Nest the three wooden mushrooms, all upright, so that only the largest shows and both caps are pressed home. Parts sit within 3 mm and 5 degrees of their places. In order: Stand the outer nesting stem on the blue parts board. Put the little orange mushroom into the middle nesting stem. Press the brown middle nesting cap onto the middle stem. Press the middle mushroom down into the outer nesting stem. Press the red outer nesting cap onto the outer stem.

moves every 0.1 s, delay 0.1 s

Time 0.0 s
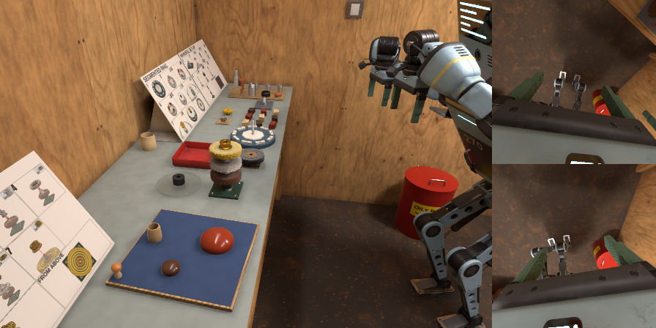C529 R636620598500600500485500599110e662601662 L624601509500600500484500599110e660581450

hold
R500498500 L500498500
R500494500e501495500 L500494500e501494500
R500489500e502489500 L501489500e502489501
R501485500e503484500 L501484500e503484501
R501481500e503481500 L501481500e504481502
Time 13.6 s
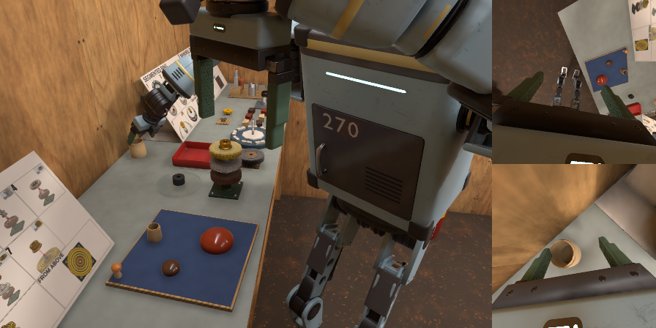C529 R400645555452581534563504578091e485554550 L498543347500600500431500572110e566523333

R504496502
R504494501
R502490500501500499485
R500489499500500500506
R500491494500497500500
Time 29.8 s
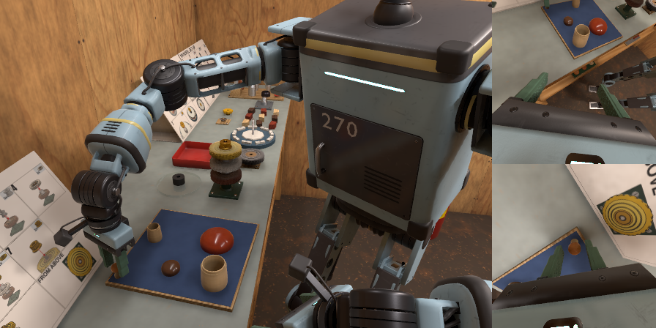C529 R428651394501600501416500555042e453564460 L516623344458569558581500559095e617585313

R500500500
hold
R500498500
R499485500500500500496
R499470501e496480507
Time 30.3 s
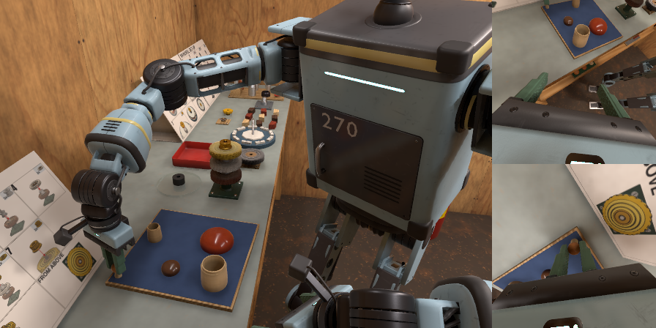C529 R428650394501600501416500555022e452564460 L516624344458569558581500559095e617585313

R502459505
R506459512
R511471525
R515487538
R517497545
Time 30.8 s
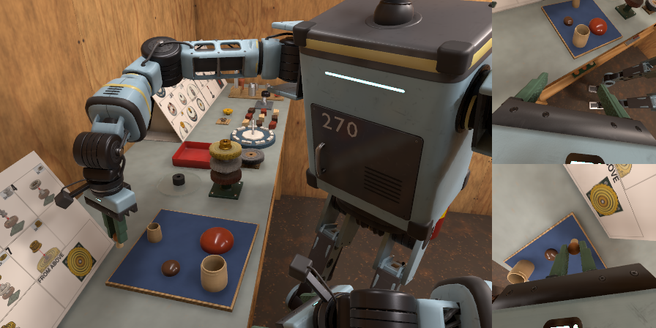C529 R432632401500600500416500555022e450552470 L516623344457569558581500559095e617585313

R518499545
R518503542e502496541
R516507538e504498536
R512510528
R508510518
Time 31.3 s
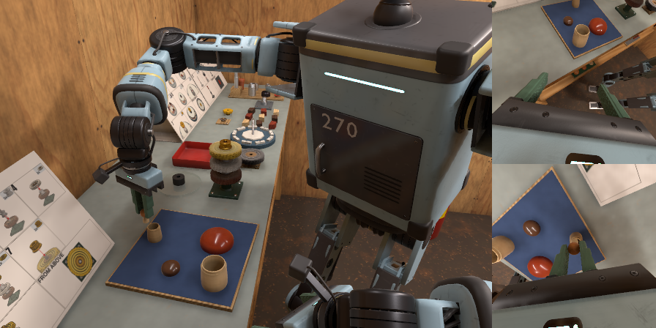C529 R440633423500600500416500555022e450550493 L516623344457569558581500559095e617586313

R504508509
R501503503
hold
hold
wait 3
R500510498
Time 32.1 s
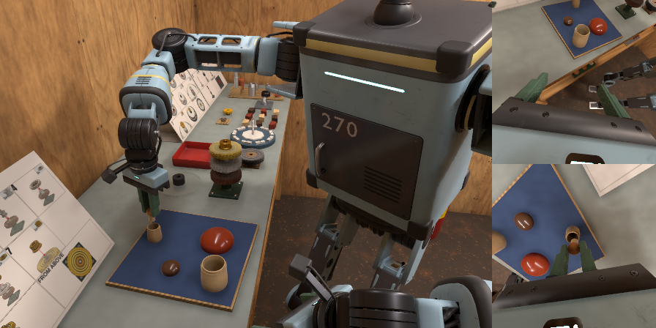C529 R442636427501600501416500555022e451551498 L516623344458569558581500559095e617585313

R501520497
R501523498
R500518499
R500511500
R500505500
